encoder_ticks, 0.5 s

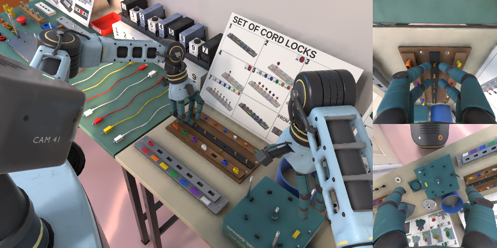R joints 89 1 -73 73 -96 106 161, 471 56 249, 0 0 -100, 0 100 0, 112, tips 19 -66 131, 19 66 131, -19 66 131, -19 -66 131. L joints 53 80 -72 77 -71 65 11, 448 477 36, 12 -32 -94, 93 37 0, 13, tips 19 15 131, 19 -15 131, -19 -14 131, -19 14 131. Torso joints 680. Base. Camera 158 -196 791, 26 63 -73, 92 -40 -2
3060,2059,1215,2873,952,3250,3875,112,19,-66,131,19,66,131,-19,66,131,-19,-66,131,2647,2957,1228,2927,1238,2790,2168,13,19,15,131,19,-15,131,-19,-14,131,-19,14,131,680,0,0,2048

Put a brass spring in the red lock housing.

3060,2059,1215,2874,953,3250,3875,112,19,-66,131,19,66,131,-19,66,131,-19,-66,131,2642,2954,1226,2924,1238,2783,2165,4,19,11,131,19,-9,131,-19,-9,131,-19,9,131,680,0,0,2048
